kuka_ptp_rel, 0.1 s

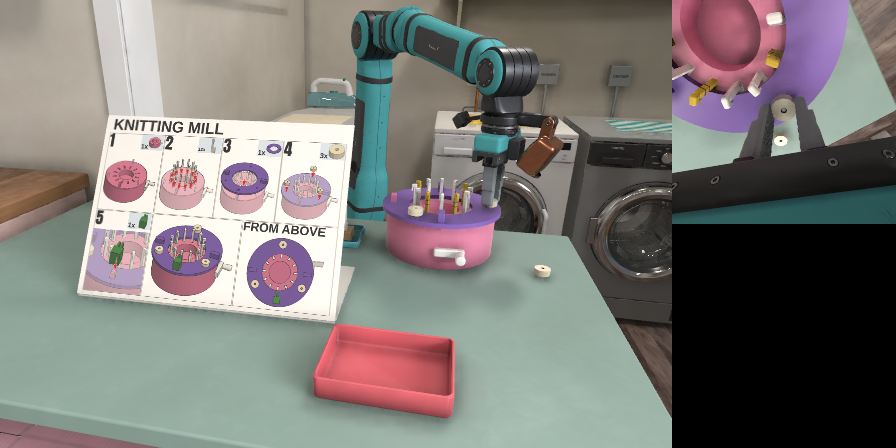R joints -32 -2 102 0 79 -33, 549 306 115, 0 0 -100, -91 42 0, 24. Camera 1497 212 399, -92 -20 -35, -21 98 1

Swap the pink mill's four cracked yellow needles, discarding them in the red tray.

PTP_REL {A1 0.04, A2 0.01, A3 -0.01, A4 0.03, A5 -0.01, A6 -11.84}
GRIP(0.0)
